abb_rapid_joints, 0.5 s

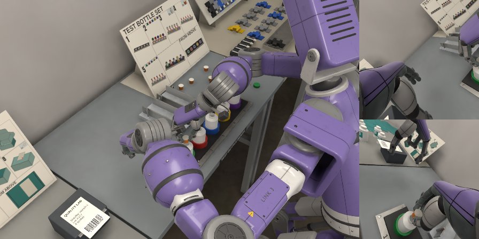R joints 102 2 -75 110 44 -93 62, 413 172 111, 0 0 -100, 82 57 0, 11, tips 15 33 124, 24 59 125, 7 58 125, -10 42 56. L joints 124 91 -86 121 -95 62 -164, 450 346 152, 0 0 -100, -96 27 0, 80, tips 15 1 124, 24 -94 126, 6 -94 125, -10 -40 66. Torso joints 399. Base. Camera -17 792 922, 42 -58 -70, -81 -58 -1
T_ROB_R: MoveAbsJ [102.1,1.8,-75.0,109.8,44.2,-93.0,62.4], vmax, fine, tool0;
T_ROB_R: g_MoveTo 10.5;
T_ROB_R: Set_thumb [15.4,33.2,124.0];
T_ROB_R: Set_index [23.9,59.2,125.4];
T_ROB_R: Set_middle [6.7,58.2,125.4];
T_ROB_R: Set_ring [-10.1,42.3,56.2];
T_ROB_L: MoveAbsJ [124.4,91.4,-86.5,121.2,-95.4,62.4,-163.6], vmax, fine, tool0;
T_ROB_L: g_MoveTo 79.5;
T_ROB_L: Set_thumb [15.2,0.6,124.2];
T_ROB_L: Set_index [24.0,-93.7,125.7];
T_ROB_L: Set_middle [6.1,-94.2,125.4];
T_ROB_L: Set_ring [-9.9,-39.8,65.7];
Set_torso [399.0];
Set_base [0.0,0.0,0.0];

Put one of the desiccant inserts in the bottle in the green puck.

T_ROB_R: MoveAbsJ [100.5,2.5,-76.3,110.3,42.5,-91.9,62.6], vmax, fine, tool0;
T_ROB_R: g_MoveTo 0.0;
T_ROB_R: Set_thumb [16.0,40.0,122.3];
T_ROB_R: Set_index [23.5,55.5,124.2];
T_ROB_R: Set_middle [6.2,54.5,124.2];
T_ROB_R: Set_ring [-10.0,41.5,56.7];
T_ROB_L: g_MoveTo 79.1;
T_ROB_L: Set_thumb [15.2,0.5,124.3];
T_ROB_L: Set_index [23.9,-93.0,125.6];
T_ROB_L: Set_middle [6.1,-94.4,125.4];
T_ROB_L: Set_ring [-9.9,-39.8,65.8];
Set_base [-0.2,0.2,0.0];
